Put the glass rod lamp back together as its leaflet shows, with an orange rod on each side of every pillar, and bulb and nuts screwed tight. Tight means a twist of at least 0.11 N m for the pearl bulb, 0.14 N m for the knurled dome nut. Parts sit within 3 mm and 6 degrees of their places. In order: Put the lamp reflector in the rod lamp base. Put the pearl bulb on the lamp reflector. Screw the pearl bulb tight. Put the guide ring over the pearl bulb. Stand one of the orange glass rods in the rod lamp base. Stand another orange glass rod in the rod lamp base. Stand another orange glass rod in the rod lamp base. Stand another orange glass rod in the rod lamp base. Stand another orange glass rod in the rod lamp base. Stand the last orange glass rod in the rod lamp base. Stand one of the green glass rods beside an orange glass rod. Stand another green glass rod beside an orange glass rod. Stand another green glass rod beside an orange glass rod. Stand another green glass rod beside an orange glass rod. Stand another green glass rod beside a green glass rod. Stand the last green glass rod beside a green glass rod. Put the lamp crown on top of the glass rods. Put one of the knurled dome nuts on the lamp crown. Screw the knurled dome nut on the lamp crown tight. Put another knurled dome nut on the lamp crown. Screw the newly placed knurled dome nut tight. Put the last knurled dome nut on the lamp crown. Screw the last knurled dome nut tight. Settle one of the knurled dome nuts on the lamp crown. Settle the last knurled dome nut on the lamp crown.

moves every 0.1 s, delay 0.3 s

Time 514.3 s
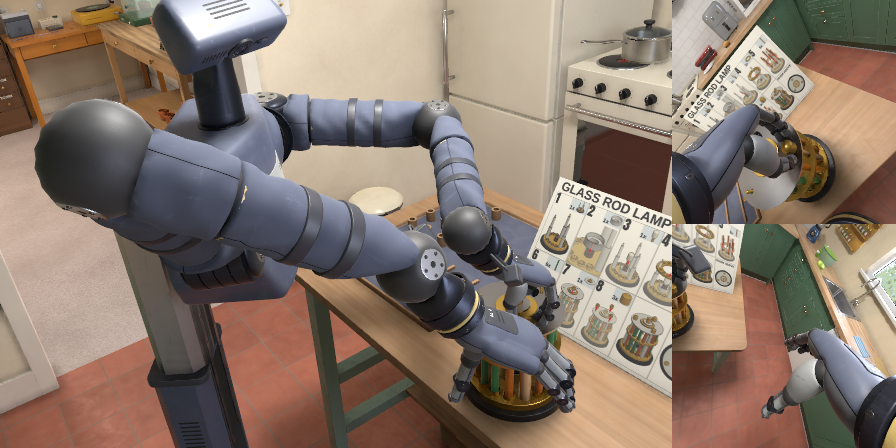C530 R534640384500600500600500496096t515488623i521606624m504606625r487607622l472604602e446548364 L561674455500600499406500465029t515475625i524431625m506431626r490459566l479461559e536613526

L500500500500482500500
L500500500500482500500
L500500500500483500500
L500500500500483500500
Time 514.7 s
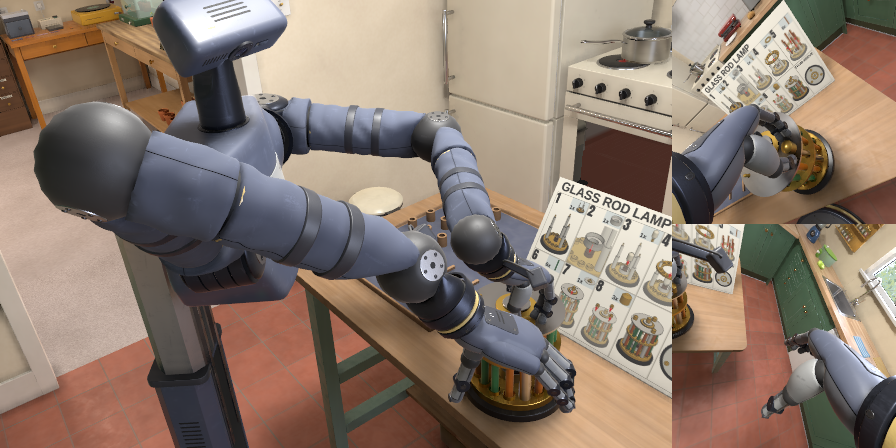C530 R534640384500600500600500496096t515488623i521606624m504606625r487607622l472604602e446548365 L562674455500600500419500442029t515475625i524431625m506431626r490459566l479461559e534616520

L500500500500484500500
L500500500500487500500
L500500501500489500500
L500500501500492500500
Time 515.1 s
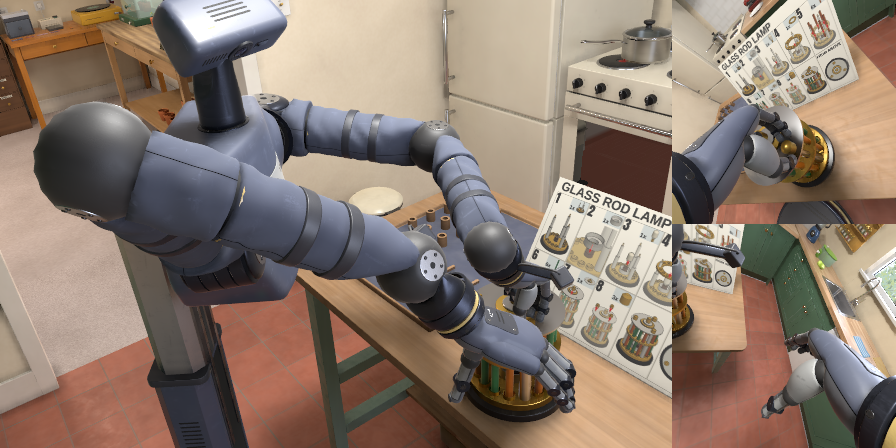C530 R534640384500600500600500496096t515488623i521606624m504606625r487607622l472604602e446548365 L562674455500600500436500423029t515475625i524431625m506431626r490459566l479461559e533618514

L500499501500495500500
L500499500500497500500
L500500500
hold
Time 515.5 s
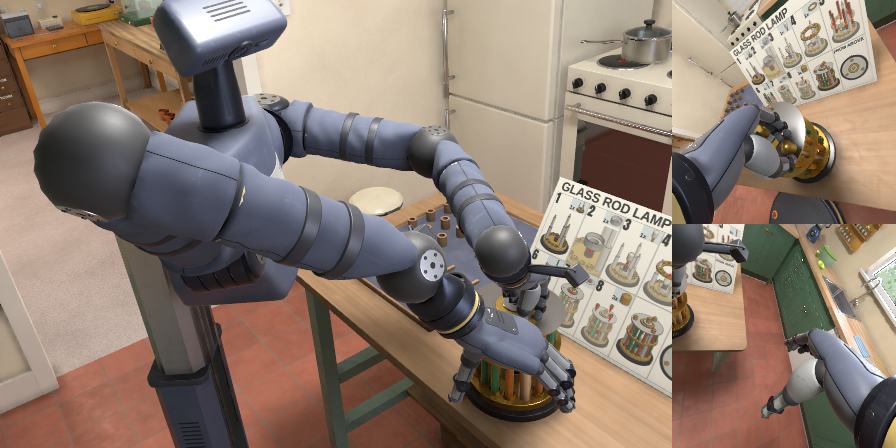C530 R534640384500600500600500496096t515488623i521606624m504606625r487607622l472604602e446548365 L562674455500600500446500416029t515475625i524431625m506431626r490459566l479461559e532619512

hold
Lt500495500i500504500m500505500
Lt500494500i500505500m500506500
Lt500494500i500505500m500506500
Lt500497500i500505500m500506500
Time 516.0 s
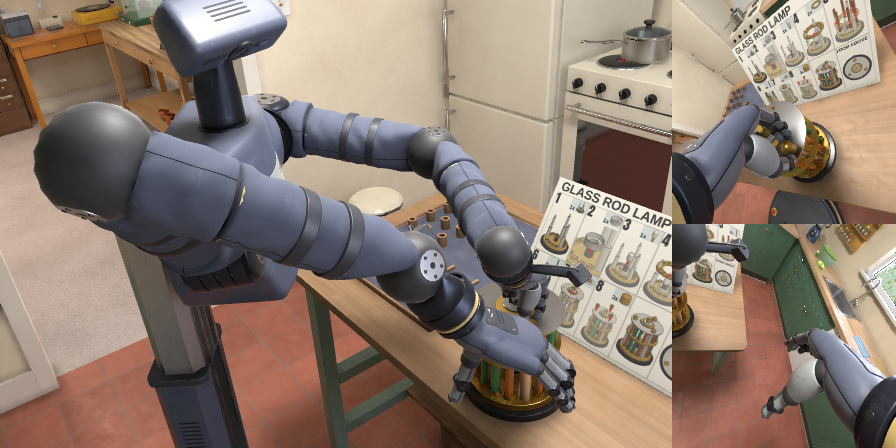C530 R534640384500600500600500496096t515488623i521606624m504606625r487607622l472604602e446548365 L562674455500600500448500415028t515474625i524432625m506432626r490459566l479461559e532619511

Lt500500499i500505500m500506500
Li500505500m500506500
Li500506500m500501499
Li500506500
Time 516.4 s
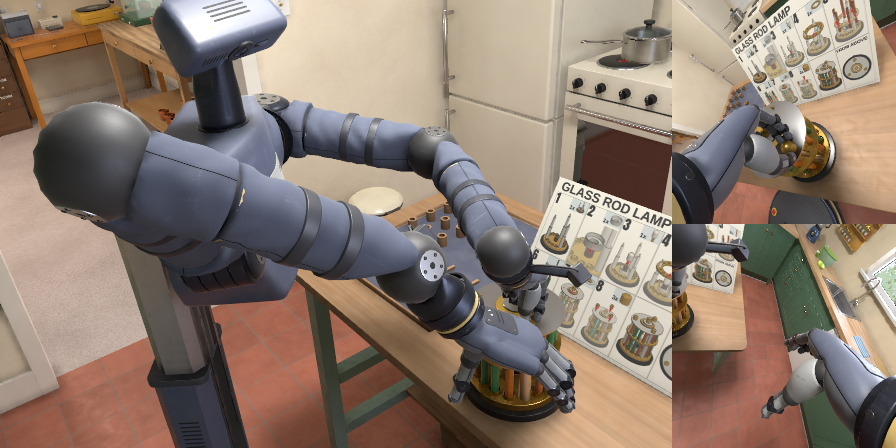C530 R534640384500600500600500496096t515488623i521606624m504606625r487607622l472604602e446548365 L562674455500600500448500415017t515471625i524438626m507439626r490459566l479461559e532619511

Lt501492499i499502499m500505498
Lt501487497i498503498m499508497r500500497l501500498
Lt501486496i498504497
L500499500500501500500t501487497i499506498m499508497l501499497
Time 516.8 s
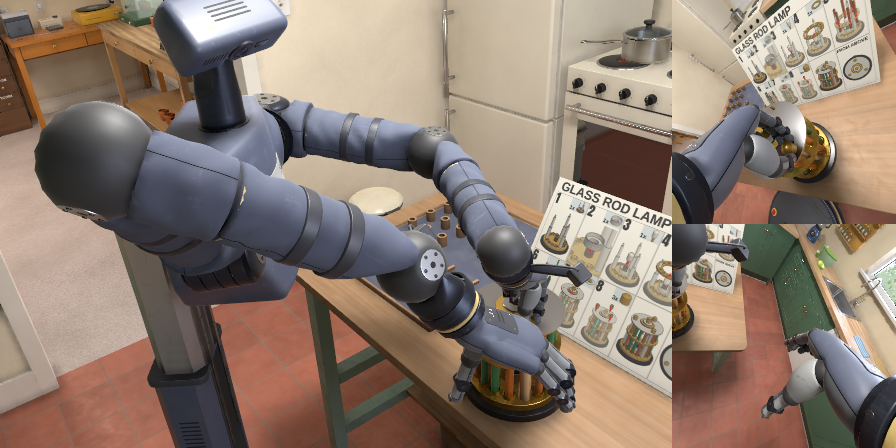C530 R534640384500600500600500496096t515488623i521606624m504606625r487607622l472604602e446548365 L562674455500600500448500415016t515472624i525442626m507440626r490459566l479461559e532619511

L500499500500503500500i499507498r500500497l501500497
L499499500500505500500
L499499500500508500500r500500497l500500498
L500500501500510500500r500500497l500500498
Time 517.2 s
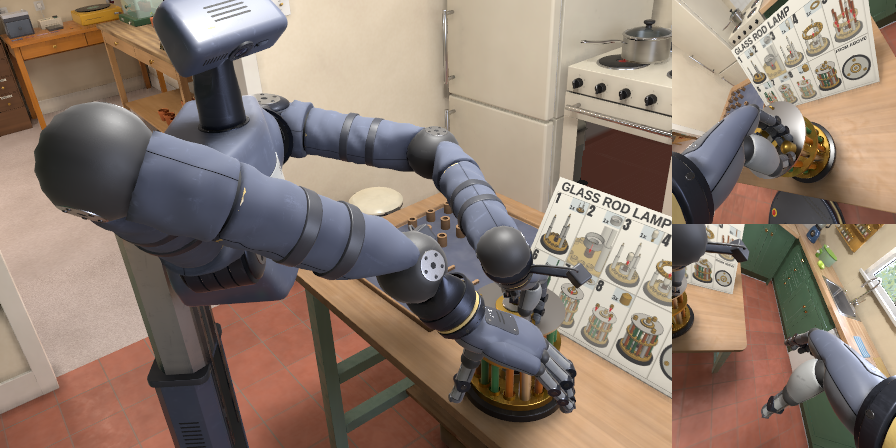C530 R534640384500600500600500496096t515488623i521606624m504606625r487607622l472604602e446548365 L562674455500600500446500416014t515470624i524441625m506441626r490459563l479461556e532619511

L499500501500513500500
L499499500500516500500t499488496r500499497l500499498
L500499500500517500500
L500499500500518500500l500499498
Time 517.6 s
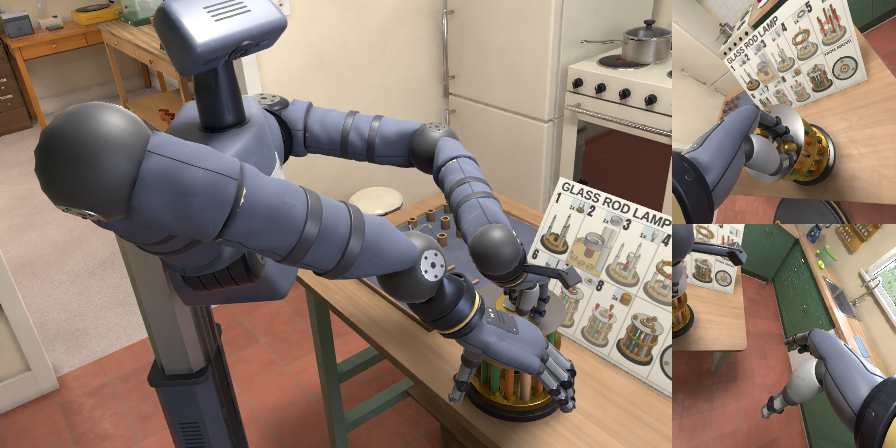C530 R534640384500600500600500496096t515488623i521606624m504606625r487607622l472604602e446548365 L562674455500600500434500425013t516470625i524441626m506442626r490460559l479461554e533617515

L499499500500518500500t498488497r499499498l500499499
L499499500500518500500l500499499
L499499500500518500500r499499499e503501517
L499499501499517500500t498488497r500499499l500499499
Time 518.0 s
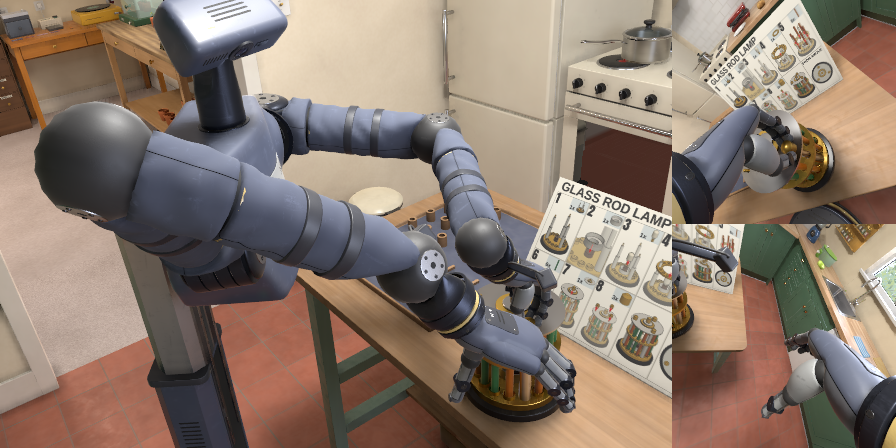C530 R534640384500600500600500496096t515488623i521606624m504606625r487607622l472604602e446548365 L562674455500600500416500445013t516470624i524441626m506442626r490459557l479460552e535615520

L499499501499517500500
L499499501500518500500t497486496
L499499500500518500500t497485495i499508497m500508496r500499500
L499499500500517500500t498483494m500509496
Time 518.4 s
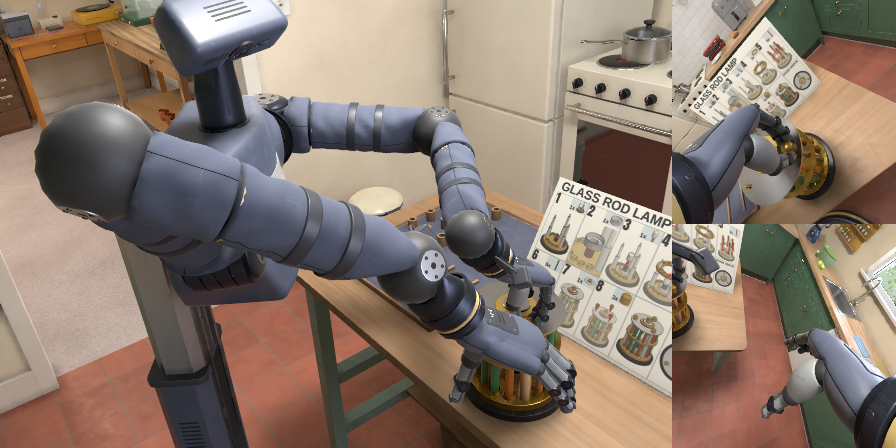C530 R534640384500600500600500496096t515488623i521606624m504606625r487607622l472604602e446548365 L562674455500600500406500466013t516470624i524441626m506442626r490458556l478458551e536615526

L499499501500517501500i498509497
L500499501500518501500t499485495i498507497
L500499501500518500500t499484495i498508497
L500499501499517500500
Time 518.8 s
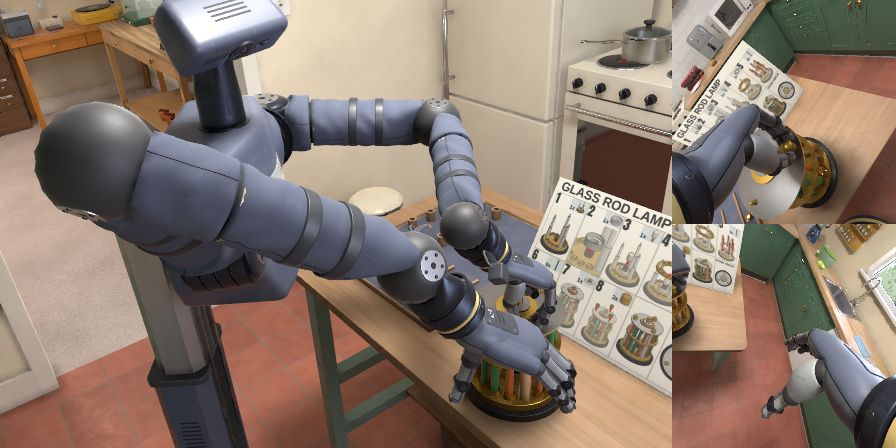C530 R534640384500600500600500496096t515488623i521606624m504606625r487607622l472604602e446548365 L562674455500600500400500496013t515469624i524441625m506442626r490457556l478458551e536612534

L500499501499517500500
L500498501500518500500
L500498501500518500500
L500498500500518500500
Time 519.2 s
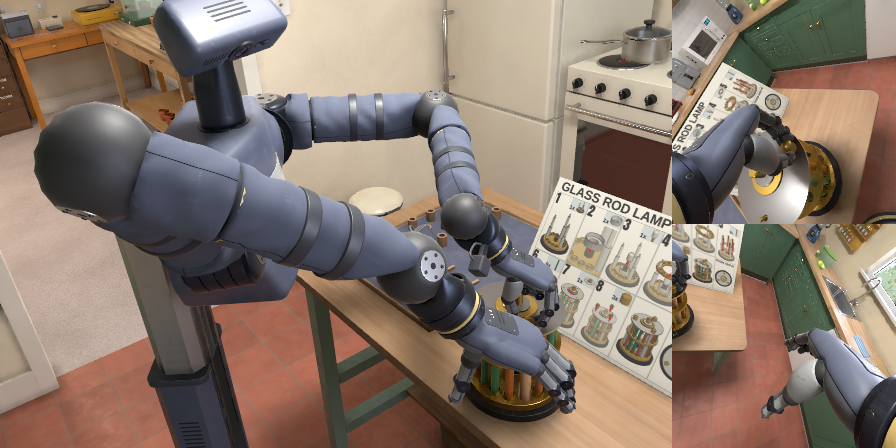C530 R534640384500600500600500496096t515488623i521606624m504606625r487607622l472604602e446548365 L562674455500600500403500522013t515469624i524441625m506442626r490457556l478458551e536611541

L500498500500517500500
L500498501499517500500t498486496i498507498m500509497
L500498501499518500500t498489497i498506498m500507497
L500498501500518500500t498487496i498507498m500508497
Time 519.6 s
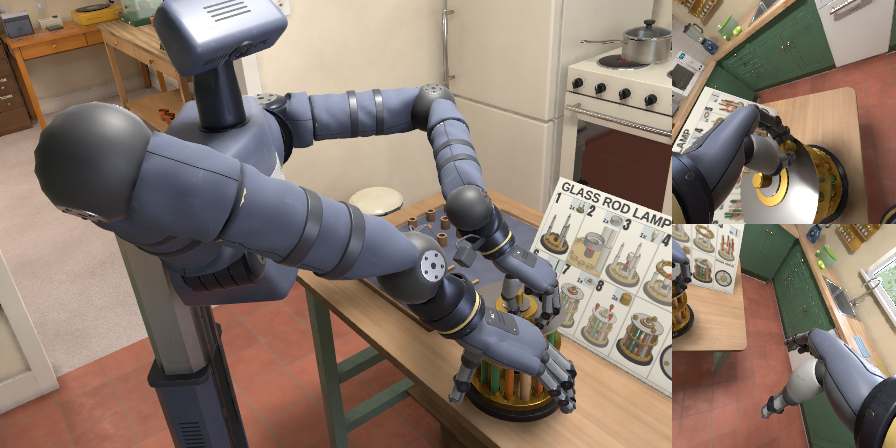C530 R534640384500600500600500496096t515488623i521606624m504606625r487607622l472604602e446548365 L562674455500600501412500548013t515469624i524441625m506442626r490457556l478458551e536610546

L500498501500517500500t499485495i498508497m499509496
L500499501500517501500t499483495i498509497m499510496
L500499501500518501500
L500499501500518500500m500510495
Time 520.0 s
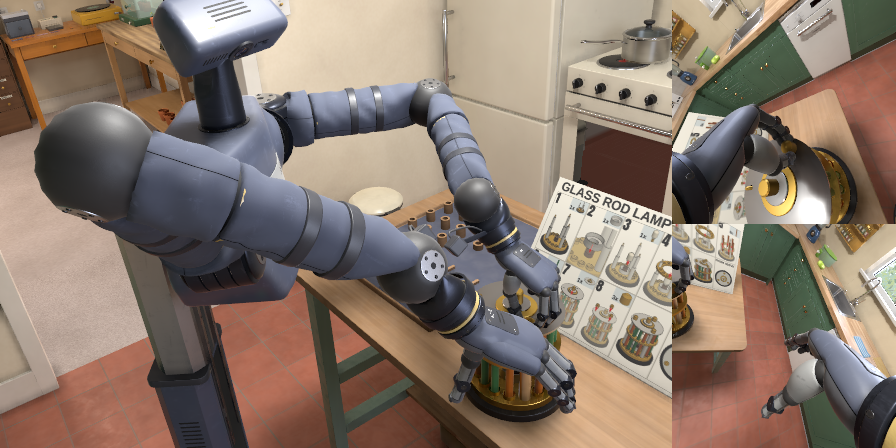C530 R534640384500600500600500496096t515488623i521606624m504606625r487607622l472604602e446548365 L562674455501600500426500567013t515470624i524441625m507441626r490457556l478458551e536609550

L500499501500517500500i499509497
L501499501500516500500
L501499501500514500500
L500499501500511501500
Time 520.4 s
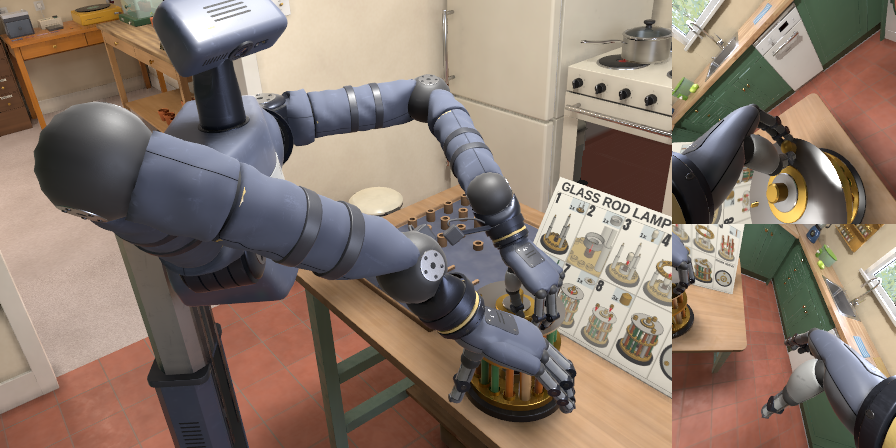C530 R534640384500600500600500496096t515488623i521606624m504606625r487607622l472604602e446548365 L562674455500600500449500586013t515469624i524441625m506442626r490457556l478458551e535607553

L500499501500508501500
L501500501500505500500
Lt498489496i498505498m499507497
L501499501500501500500t498487496i498506498m499508497
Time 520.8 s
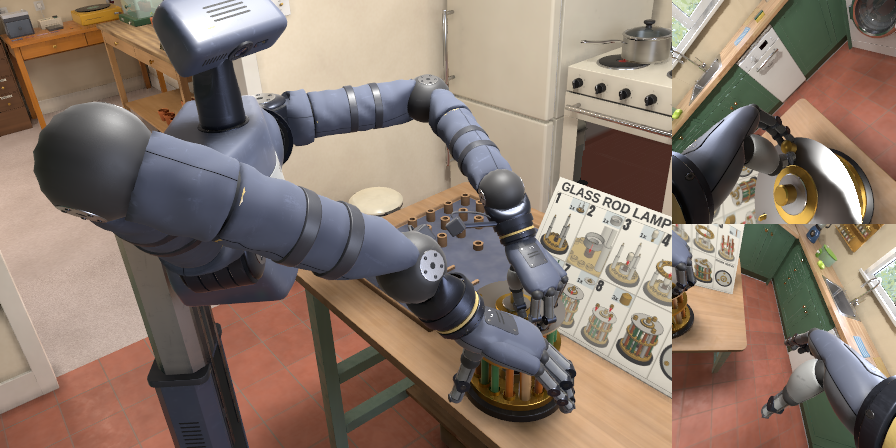C530 R534640384500600500600500496096t515488623i521606624m504606625r487607622l472604602e446548365 L562674455500600500465500594013t515470624i524442625m507442626r490457556l478458551e535608553

Lt499485495i498507497m499509496
Lt499483495i498508497
Lt499487496i499506498m500507497
Lt500496499i500502499m500502499
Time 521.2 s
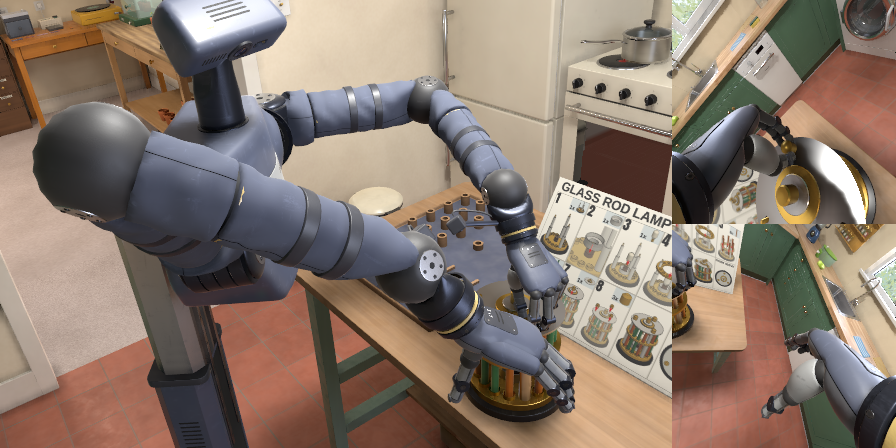C530 R534640384500600500600500496096t515488623i521606624m504606625r487607622l472604602e446548365 L562674455500600500467500595013t514470624i524442625m506442626r490457556l478458551e535608553

Lt500501500i500499500m500499500
Lt500502500i500498500m500498500
Lt499503500i499497500m500497500
L500500501t499504500i500496500m500496500
Lt500506500i500491500m500491500r500502504l500502504
Lt501503500i500492500m500492499r500501503l500501503
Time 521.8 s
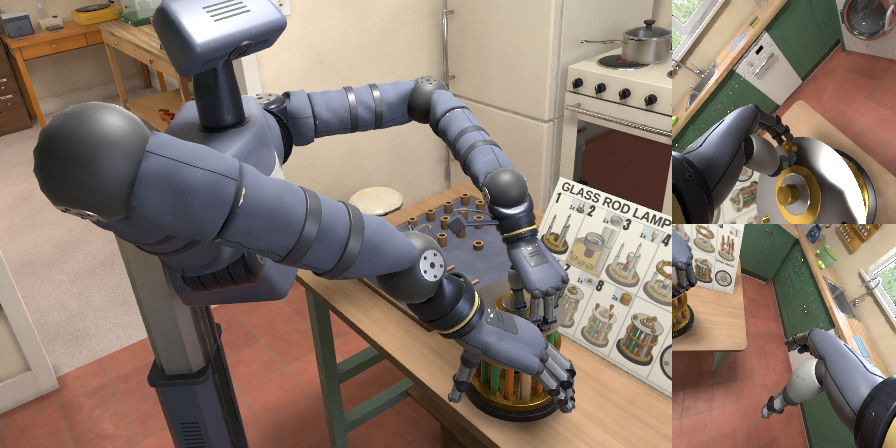C530 R534640384500600500600500496096t515488623i521606624m504606625r487607622l472604602e446548365 L562674455500600500467500594018t515472624i524439626m506440626r490457556l478458551e535608553

Lt501500500i499495500m500495499r500502507l501502506
Li499499500r500500504l501501503
Lt500499500i500501500r500500504l500500502
Lr500500502l500500502
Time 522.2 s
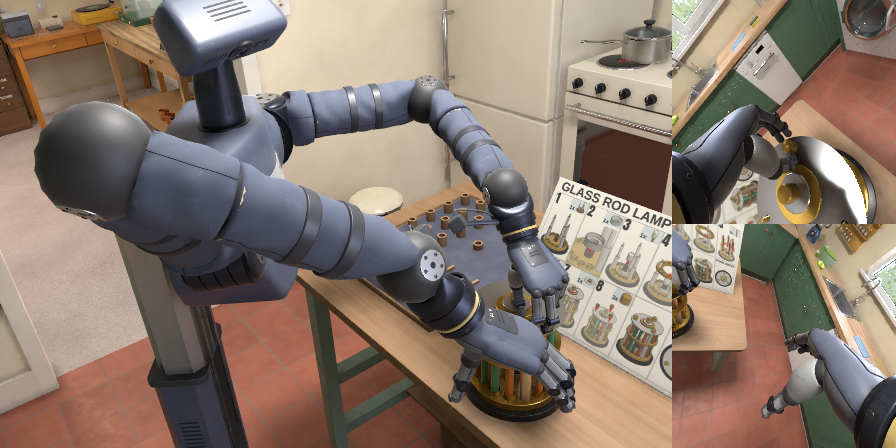C530 R534640384500600500600500496096t515488623i521606624m504606625r487607622l472604602e446548365 L562674455500600500467500594031t515476624i524430625m506431625r490458560l478460554e535608553

Lr500500502
hold
Lr500500502l500500502
Lr500501501
L500500500500497500500r500501501
L500500500500495500500
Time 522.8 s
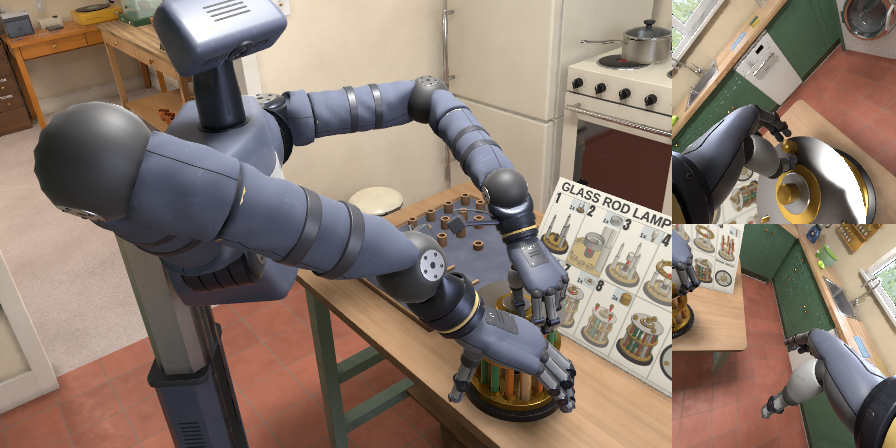C530 R534640384500600500600500496096t515488623i521606624m504606625r487607622l472604602e446548365 L562674455500600500467500594029t515475624i524431625m506431625r490459565l479461558e535608553

L500500500500492500500
L500500500500489500500
L499499500500486500500
L499499500500485500500
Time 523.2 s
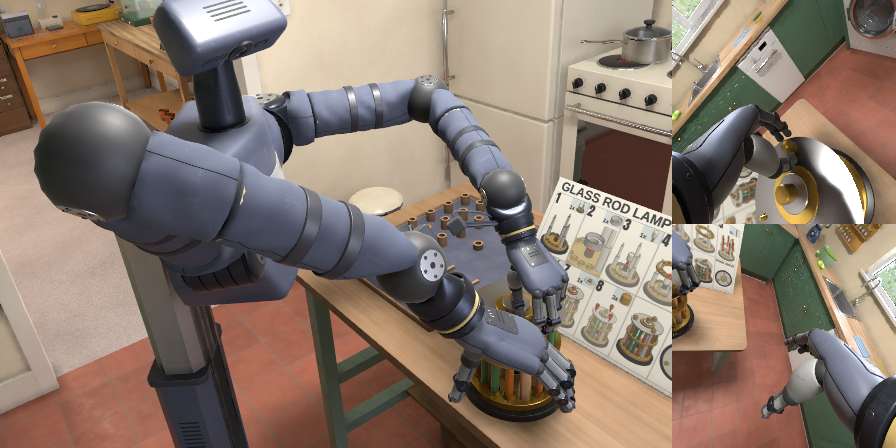C530 R534640384500600500600500496096t515488623i521606624m504606625r487607622l472604602e446548365 L562674455500600500460500592029t515475624i524431625m506431625r490460566l478460559e535608553

L500500500500483500500
L499500500500482500500
L499500500500482500500
L500500500500483500500
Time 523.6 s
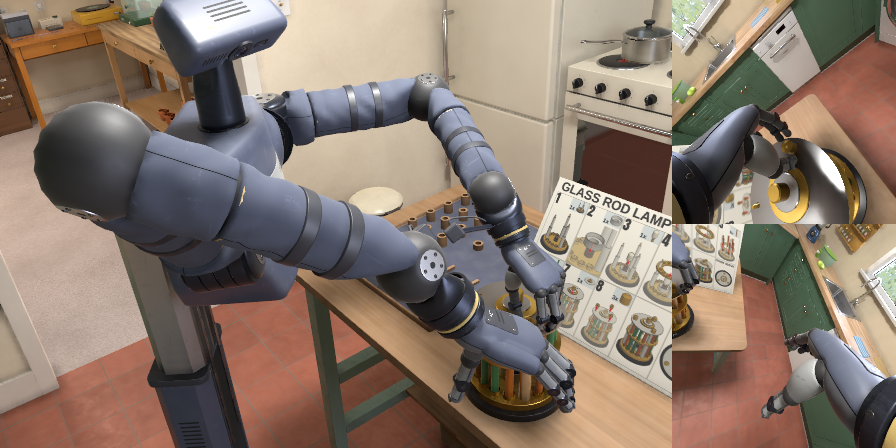C530 R534640384500600500600500496096t515488623i521606624m504606625r487607622l472604602e446548365 L562674455500600500441500580029t515475624i524431625m506431625r490460566l478460559e535607552

L500500500500482500500
L500500500500482500500
L500500500500482500500
L500500500500483500500
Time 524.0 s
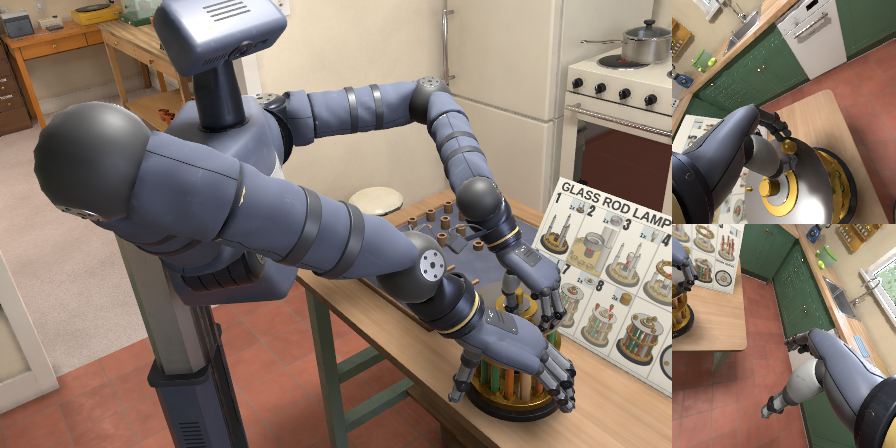C530 R534640384500600500600500496096t515488623i521606624m504606625r487607622l472604602e446548365 L562674455500600500421500561029t515475624i524431625m506431625r490460566l478460559e536608549

L500500500501483500500
L499499499501482500500
L500499500500482500500
L500500500500482500500
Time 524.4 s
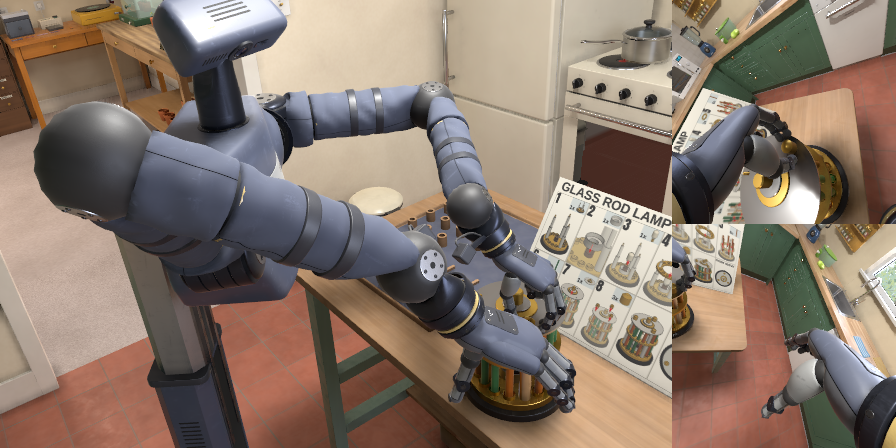C530 R534640384500600500600500496096t515488623i521606624m504606625r487607622l472604602e446548365 L562674455500600500408500539029t515475624i524431625m506431625r490460566l478460559e536609544

L500500500501483500500
L500500501501483500500
L500500500500482500500
L500500500500482500500
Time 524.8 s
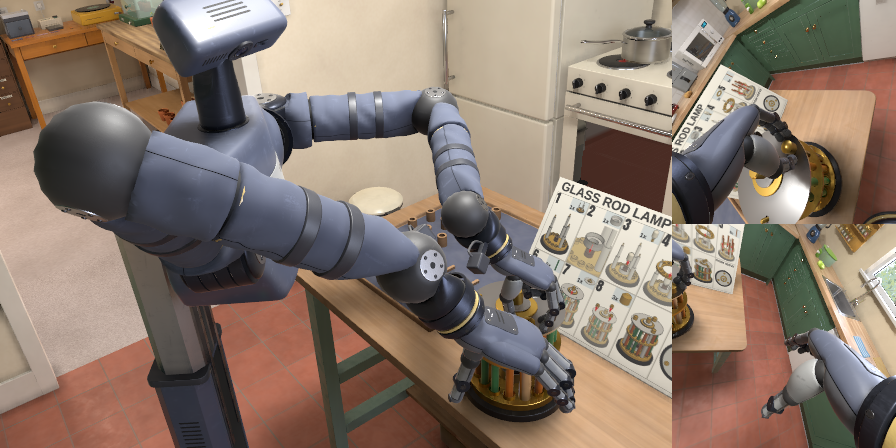C530 R534640384500600500600500496096t515488623i521606624m504606625r487607622l472604602e446548365 L562674455500600500401500512029t515475624i524431625m506431625r490460566l478460559e537610538

L500500500500483500500
L499500500501483500500
L499500500501482500500
L500500500500482500500
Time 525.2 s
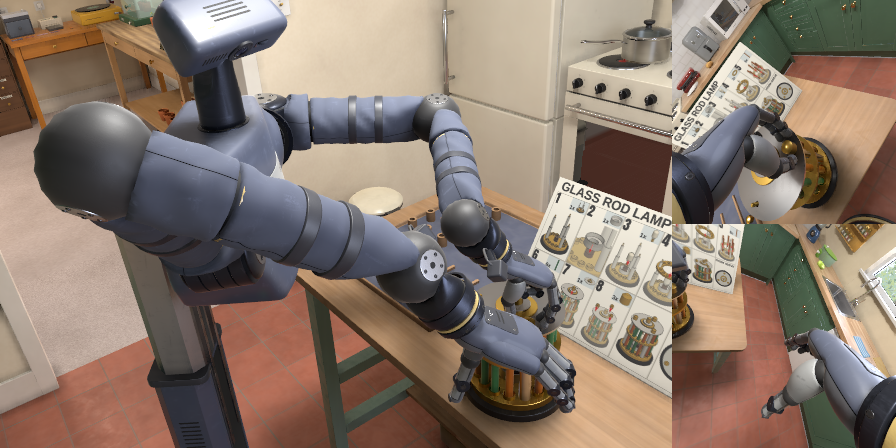C530 R534640384500600500600500496096t515488623i521606624m504606625r487607622l472604602e446548365 L562674455500600499401500485029t515475624i524431625m506431625r490460566l478460559e536611531

L500500501500482499500e497508486
L500500501500482500500
L500500501500483500500
L500500501501483500500
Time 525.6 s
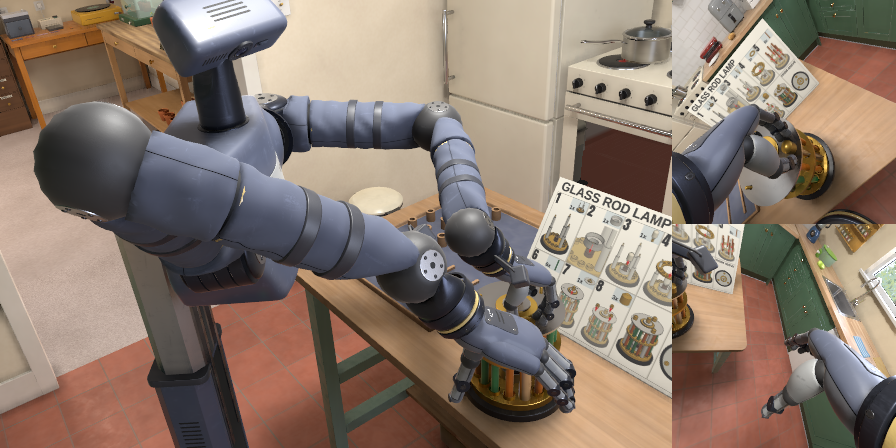C530 R534640384500600500600500496096t515488623i521606624m504606625r487607622l472604602e446548365 L562674455500600500407500462029t515475624i524431625m506431625r490460566l478460559e536613526

L500500500501482500500
L499500500500482500500
L500500500500483500500
L500500500500484500500
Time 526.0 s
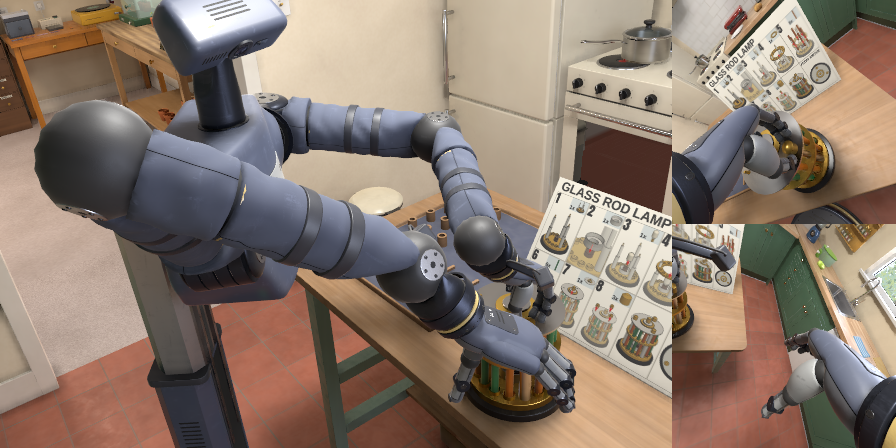C530 R534640384500600500600500496096t515488623i521606624m504606625r487607622l472604602e446548365 L562674455500600500423500436029t515475624i524431625m506431625r490460566l478460559e534616518

L500499500500487500500
L499499500500489500500
L499499500500492500500
L500500500500495500500
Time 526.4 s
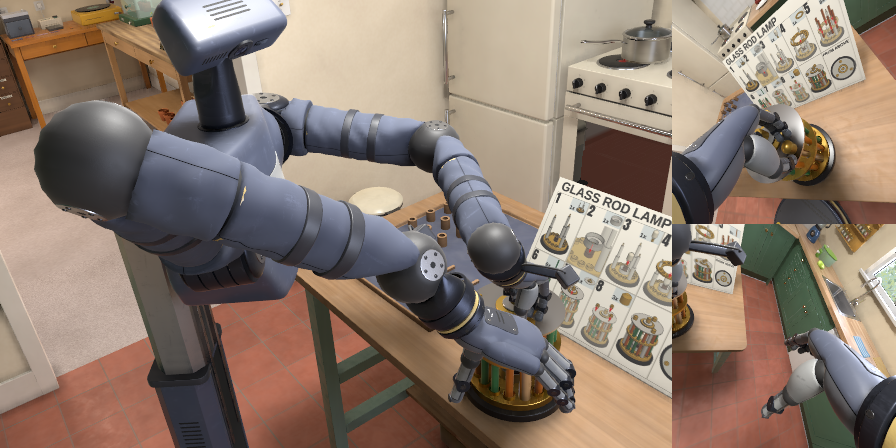C530 R534640384500600500600500496096t515488623i521606624m504606625r487607622l472604602e446548365 L562674455500600500440500420029t515475624i524431625m506431625r490460566l478460559e532617513

hold
L500500500500499500500
hold
hold
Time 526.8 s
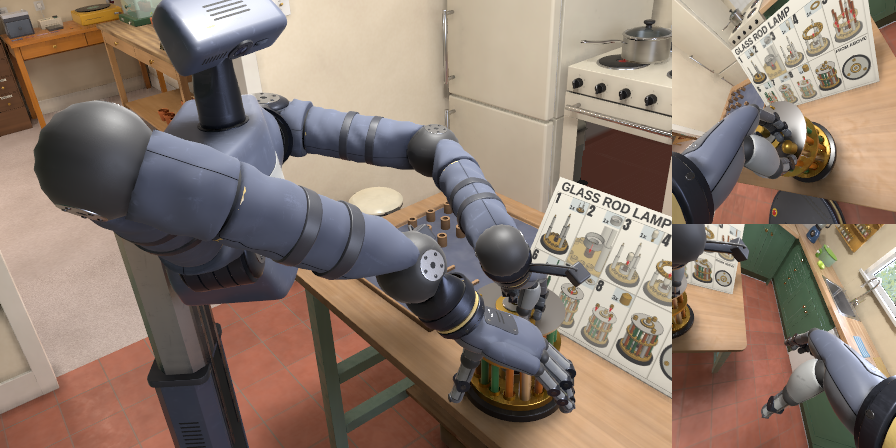C530 R534640384500600500600500496096t515488623i521606624m504606625r487607622l472604602e446548365 L561674455500600500447500415029t515475624i524431625m506431625r490460566l478460559e532618511

Lt500495500i500505500m500505500
hold
Lt500495500i500505500m500505500
Lt500496500i500506500m500505500
Lt500501500i500505500m500505500
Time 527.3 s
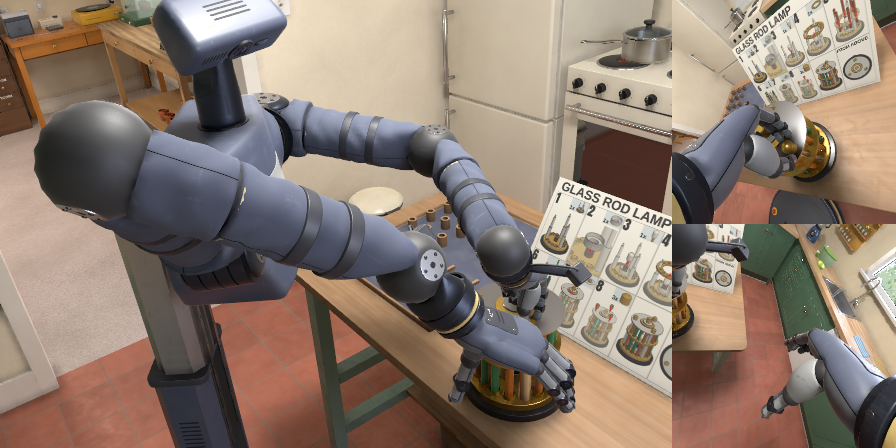C530 R534640384500600500600500496096t515488623i521606624m504606625r487607622l472604602e446548365 L561674455500600500448500415023t515472624i524435626m506435625r490460566l478460559e532618511

Lt500501500i500506500m500505500
Lt500499500i500502500m500501500
Lt501491498i499504498m500503498
Lt501484496i498506497m500505497r500500497l501500498
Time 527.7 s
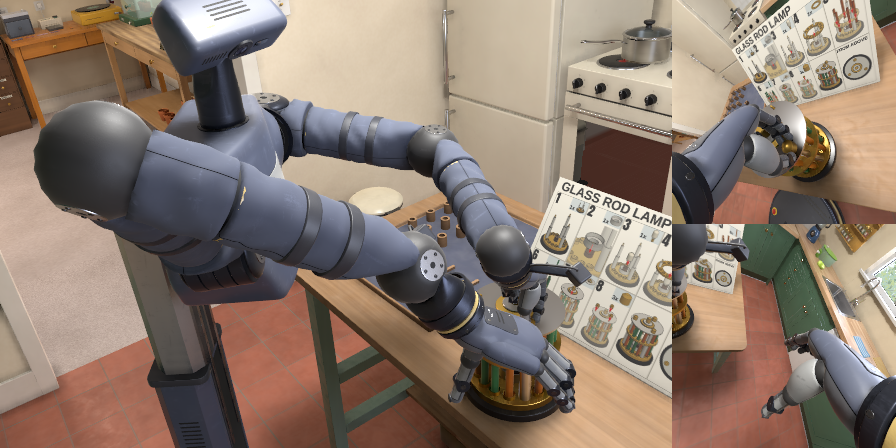C530 R534640384500600500600500496096t515488623i521606624m504606625r487607622l472604602e446548365 L561674455500600500448500415017t515472625i524439626m506439626r490460566l478460559e532618511

Lt502481494i498509496m500507496
Li498509497r500500497l501500497
Lm500508497r500500497
Ll500500498
Li498510497r500500497l500500498
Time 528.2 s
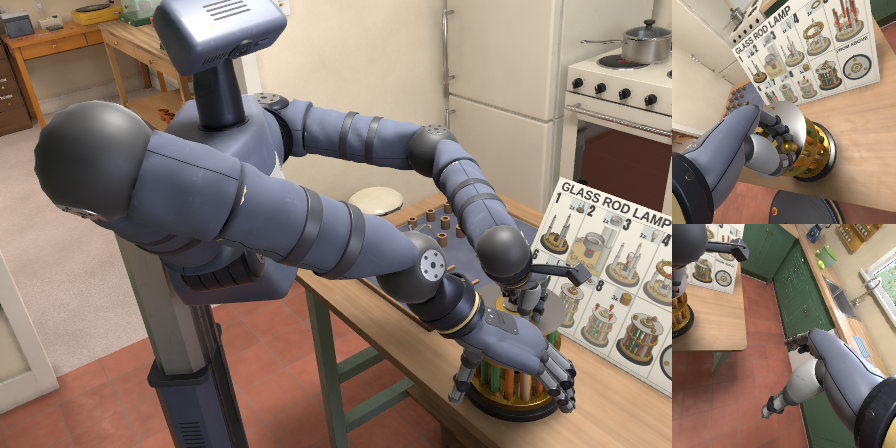C530 R534640384500600500600500496096t515488623i521606624m504606625r487607622l472604602e446548365 L561674455500600500448500415014t515469624i524440625m506440625r490460563l479460557e532618511

hold
L500500500500501500500t501489497i499507498m499505498r500500497l500499498
L500500500500504500500l500499498
L500500500500507500500r500499497l500499498
L500500500500509500500l500499498
L500500500500512500500
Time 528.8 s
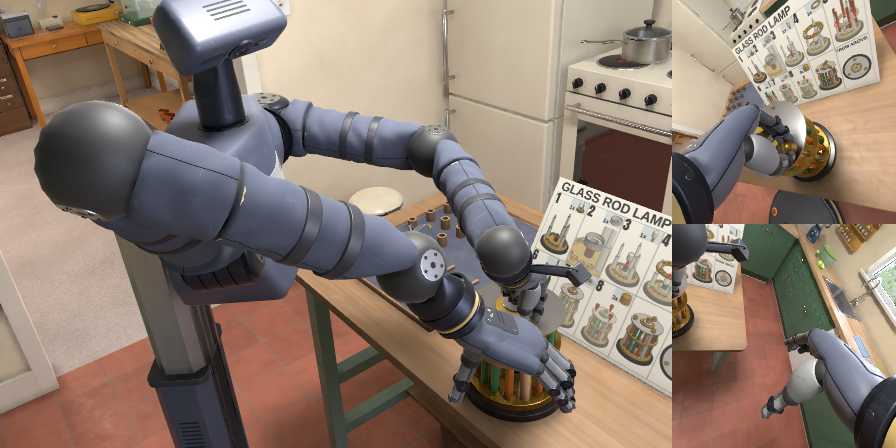C530 R534640384500600500600500496096t515488623i521606624m504606625r487607622l472604602e446548365 L561674455500600500446500416014t515469624i524440626m506440625r490460559l479460554e532618511

L501501500500515500500e504500512
L501501500500517500500t500488497r499498499l500499499
L500500501500517500500i499507498m500506498
L500501501500517500500t501486496i498508498
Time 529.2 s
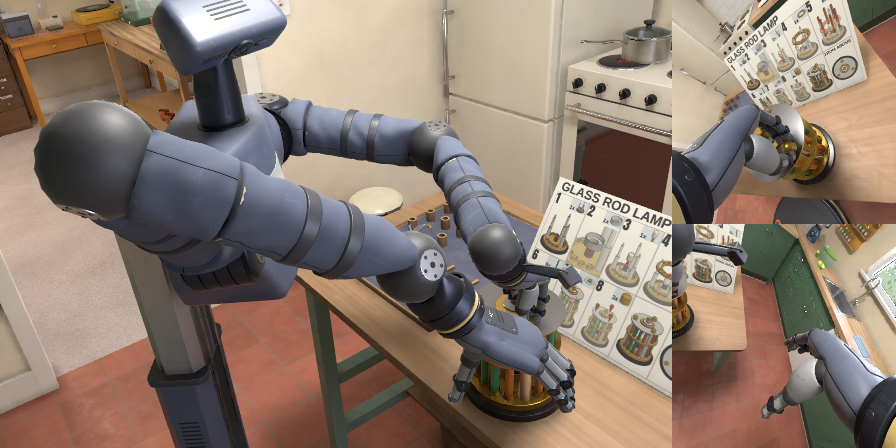C530 R534640384500600500600500496096t515488623i521606624m504606625r487607622l472604602e446548365 L561674455500600500436500423014t515469624i524440626m506440625r490459557l478459552e533617514

L501501500500518500500
L501500500500518500500t501484495i498508497m500506497
L500500500500518500500t501483495i499509497m500507497
L500500500500518500500
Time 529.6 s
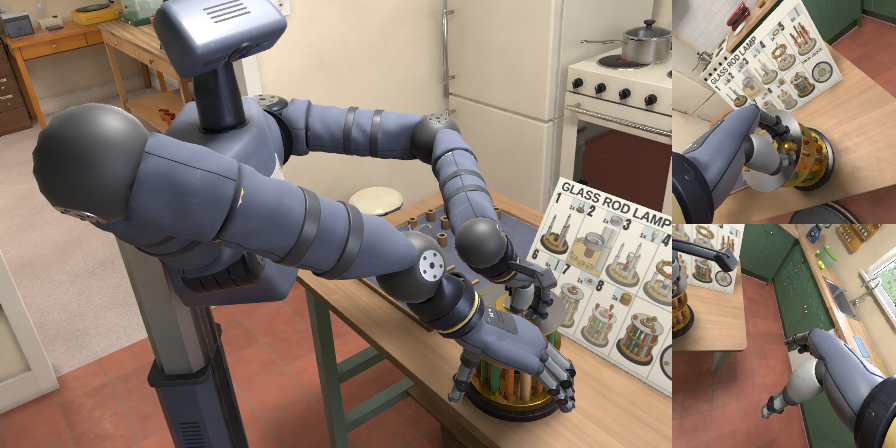C530 R534640384500600500600500496096t515488623i521606624m504606625r487607622l472604602e445549365 L561674455500600500419500442014t515469624i524440626m506441625r490457556l478458551e534616520

L500500500499517500500
L500500500499517500500i498508497
L500500500500518500500
L500500500500518500500
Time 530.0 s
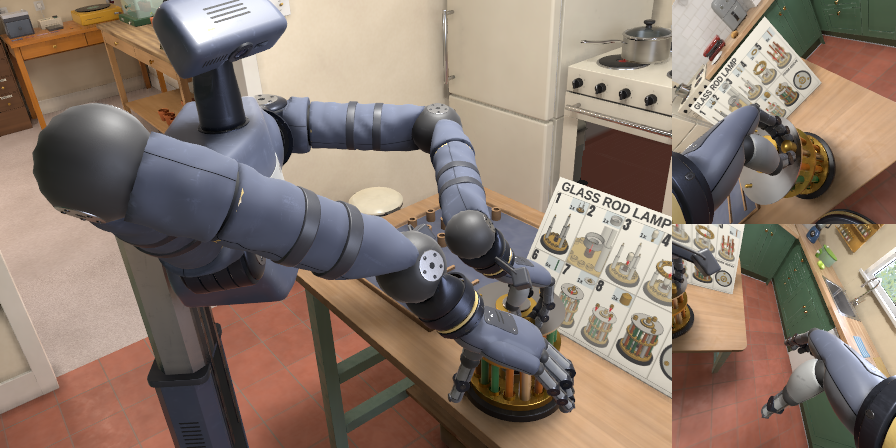C530 R534640384500600500600500496096t515488623i521606624m504606625r487607622l472604602e445549365 L561674455500600500405500469013t515469624i524441626m506441625r490457556l478458551e536612528

L500499501500518500500
L500499501500517500500
L500499501500517500500t500485495m500506497
L500499500499518500500
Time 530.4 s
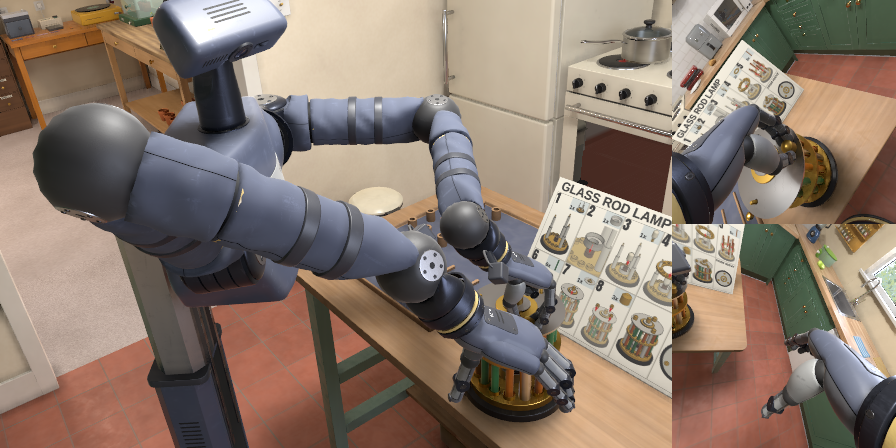C530 R534640384500600500600500496096t515488623i521606624m504606625r487607622l472604602e445549365 L561674455500600500400500492013t515469624i524441625m506441625r490457556l478458551e536611533

L500499500499518500500t500484495i498509497m500507497
L500499500500517500500
L500499500500517500500
L500499500500518500500
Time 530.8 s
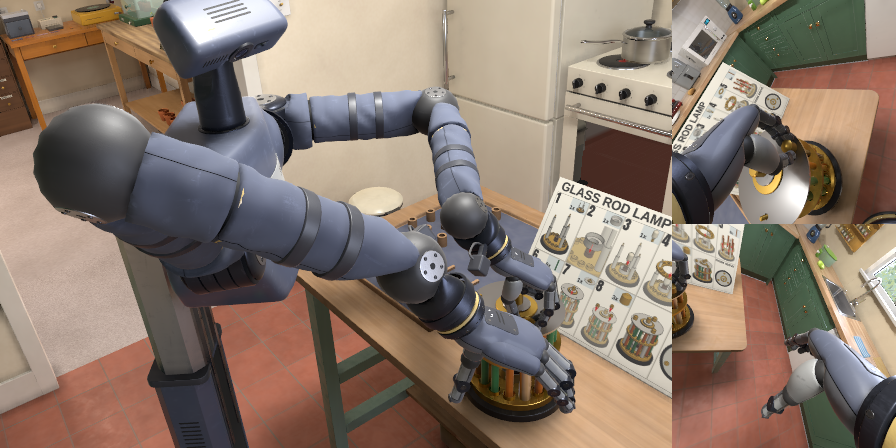C530 R534640384500600500600500496096t515488623i521606624m504606625r487607622l472604602e445549365 L561674455500600500403500523013t515469624i524440626m506440625r490457556l478458551e536609541

L500499500499518500500
L500499500499518500500
L500499500500517500500
L500499500500517500500
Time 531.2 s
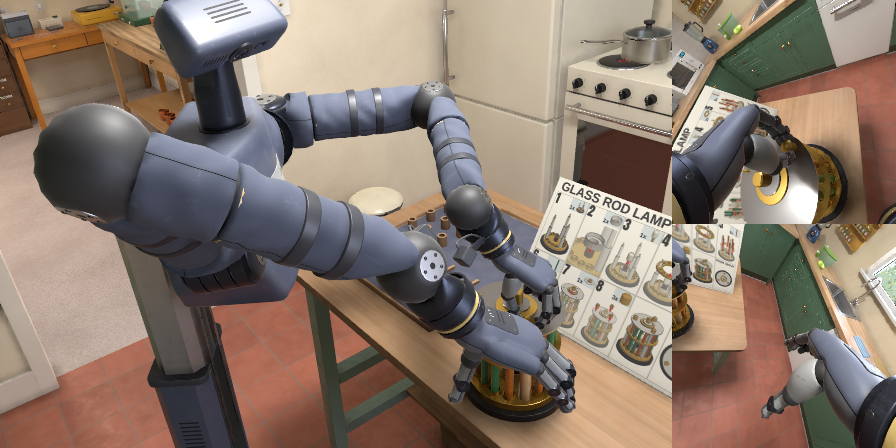C530 R534640384500600500600500496096t515488623i521606624m504606625r487607622l472604602e445549365 L562674455500600500412500548013t515469624i524440626m506440625r490457556l478458551e536608547

L500499500500518500500
L500499500500518500500
L500499500499517500500
L500499500499517500500
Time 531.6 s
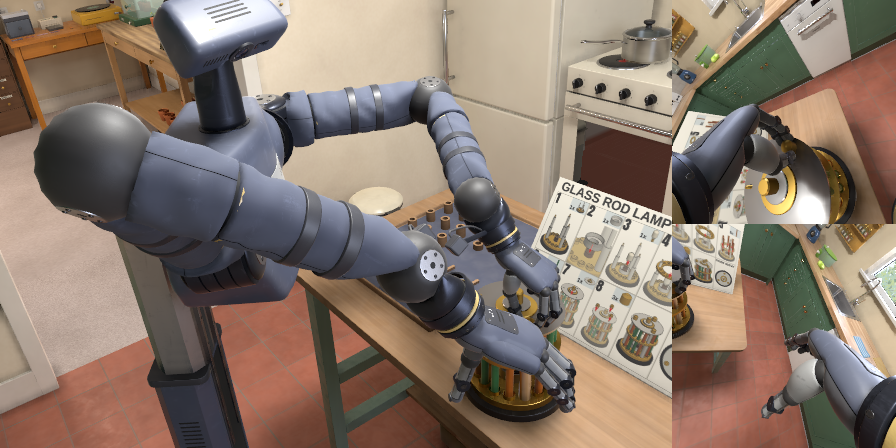C530 R534640384500600500600500496096t515488623i521606624m504606625r487607622l472604602e445549365 L562674455500600500428500569013t515469624i524440626m506440625r490457556l478458551e535607551

L500499500500517500500
L500499500500515500500
L500498500500513500500
L500498500500510500500
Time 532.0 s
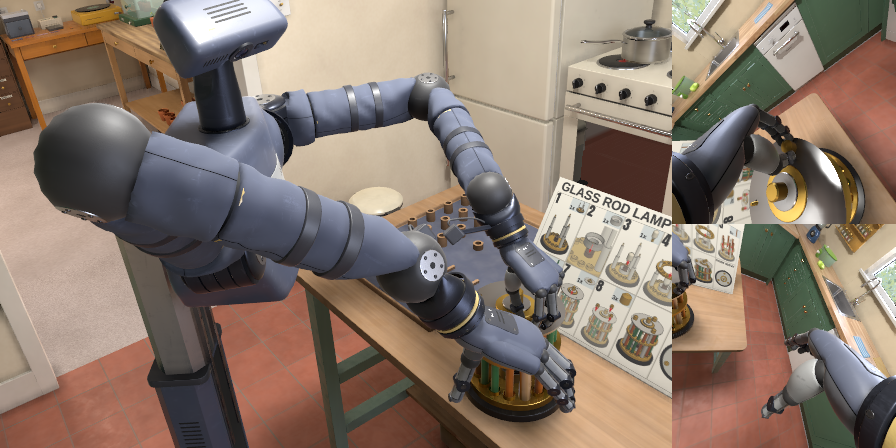C530 R534640384500600500600500496096t515488623i521606624m504606625r487607622l472604602e445549365 L562674455500600500448500586013t515469624i524440626m506440625r490457556l478458551e535606553

L500499500499507500500
L501499500499504500500
Lt499484495
hold
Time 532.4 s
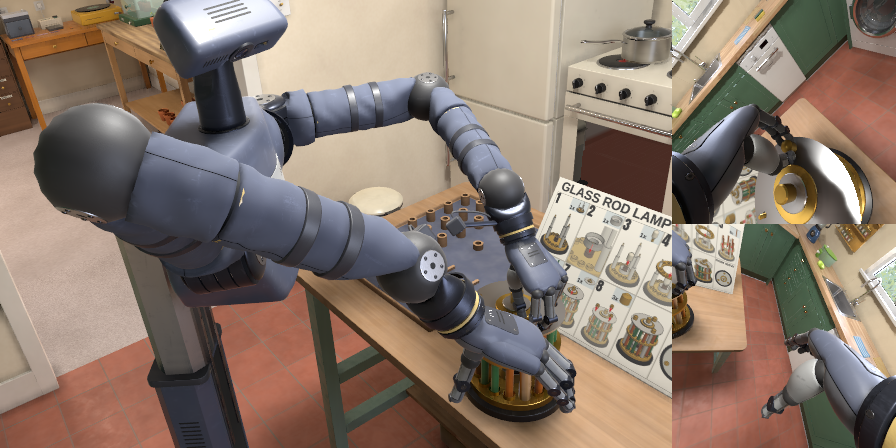C530 R534640384500600500600500496096t515488623i521606624m504606625r487607622l472604602e445549365 L562674455500600500464500593013t515469624i524440626m506440625r490457556l478458551e535607553

hold
Lt499492498i499505499m500503499
Lt501500500i500499500m500500501
Lt500501500i500498500m500498500
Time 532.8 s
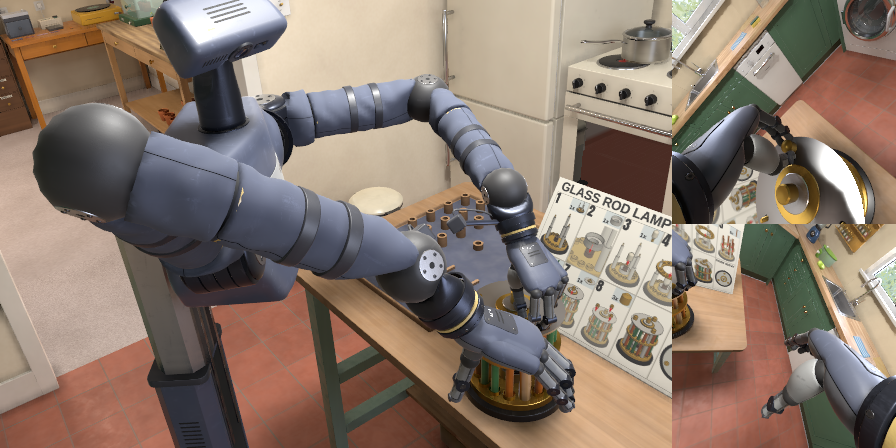C530 R534640384500600500600500496096t515488623i521606624m504606625r487607622l472604602e445549365 L562674455500600500467500594013t515469624i524440626m506440625r490457556l478458551e535607553

L500499500t500502500i500497500m500497500
Lt500503499i500497499m500496499
Lt500506500i500493500m500493500r500501502l500501501
Lr501503503l501502505
Lt500502500r500502506l500502503
